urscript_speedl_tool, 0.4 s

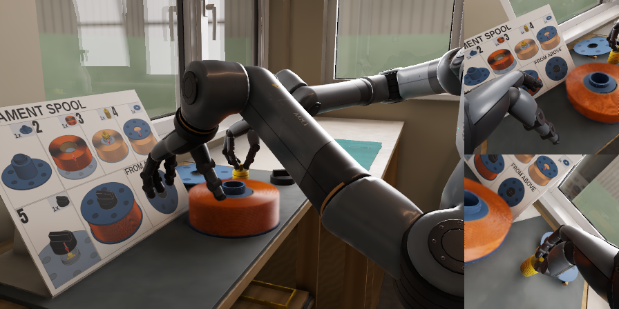R 20 277 1066, -5 100 0, -100 -5 5, 7, tips 16 33 124, 24 56 125, 6 58 125, -13 55 121. L -73 228 714, 17 95 26, 84 0 -54, 96, tips 17 13 122, 29 -104 124, 6 -107 125, -18 -107 121. Camera 361, 0 23 97, 100 1 0

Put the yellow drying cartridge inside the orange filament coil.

speedl(in_tool([0.000, 0.000, 0.000, 0.00, 0.00, 0.00]), a=5) # right
rq_move(255) # right
set_thumb([0.002, 0.019, -0.008]) # right
set_index([0.002, -0.003, -0.005]) # right
set_middle([0.000, 0.002, -0.003]) # right
set_ring([-0.002, 0.001, -0.002]) # right
speedl(in_tool([0.000, 0.000, 0.000, 0.00, 0.00, 0.00]), a=5) # left
rq_move(1) # left
set_thumb([0.000, 0.000, 0.000]) # left
set_index([0.000, 0.000, 0.000]) # left
set_middle([0.000, 0.000, 0.000]) # left
set_ring([0.000, 0.000, 0.000]) # left
